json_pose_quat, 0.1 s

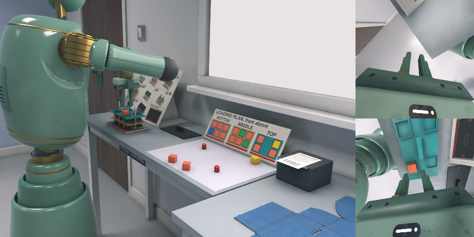R 357 -24 129, 0 1 -100, 100 3 0, 31. L 402 401 156, 1 0 -100, -77 -64 -1, 20. Base. Camera -283 -1366 441, 55 80 -25, 83 -56 0
{"right": {"position": [0.357, -0.024, 0.129], "rotation": [0.001, -0.696, -0.718, -0.004], "gripper": 0.031}, "left": {"position": [0.402, 0.401, 0.156], "rotation": [0.001, -0.906, 0.422, -0.006], "gripper": 0.020}, "base": [0.000, 0.000, 0.000]}

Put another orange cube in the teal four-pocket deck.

{"right": {"position": [0.372, -0.066, 0.145], "rotation": [0.000, -0.668, -0.744, -0.020], "gripper": 0.035}}
